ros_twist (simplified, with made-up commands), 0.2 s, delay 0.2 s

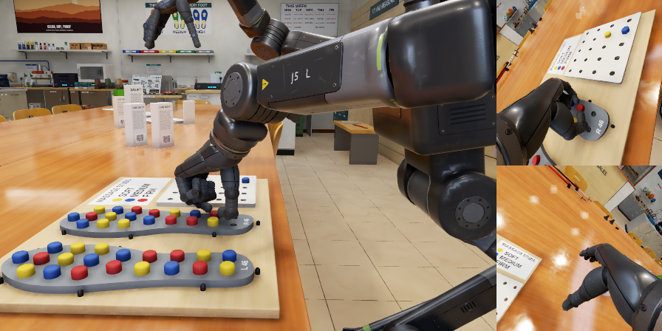R 583 -117 323, 0 0 -100, 100 0 0, 96, tips 15 -12 123, 21 106 124, 4 106 125, -13 107 122, -28 104 102. L 433 237 21, 0 0 -100, -76 64 0, 10, tips 18 -30 105, 18 -64 107, 7 -45 63, -10 -42 56, -22 -42 51. Camera 345 770 230, 6 -97 -22, -100 -6 1

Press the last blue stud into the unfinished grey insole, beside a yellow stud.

right_twist: {linear: {x: 0.000, y: 0.000, z: 0.000}, angular: {x: 0.00, y: 0.00, z: 0.00}}
right_gripper: {position: 0.096}
right_thumb: {thumb_x: 0.000, thumb_y: 0.000, thumb_z: 0.000}
right_index: {index_x: 0.000, index_y: 0.000, index_z: 0.000}
right_middle: {middle_x: 0.000, middle_y: 0.000, middle_z: 0.000}
right_ring: {ring_x: 0.000, ring_y: 0.000, ring_z: 0.000}
right_little: {little_x: 0.000, little_y: 0.000, little_z: 0.000}
left_twist: {linear: {x: -0.004, y: -0.031, z: 0.059}, angular: {x: -0.01, y: 0.00, z: -0.08}}
left_gripper: {position: 0.011}
left_thumb: {thumb_x: -0.005, thumb_y: 0.004, thumb_z: 0.001}
left_index: {index_x: 0.000, index_y: 0.000, index_z: 0.000}
left_middle: {middle_x: 0.000, middle_y: 0.000, middle_z: 0.015}
left_ring: {ring_x: 0.000, ring_y: 0.005, ring_z: 0.020}
left_little: {little_x: -0.005, little_y: -0.004, little_z: 0.014}
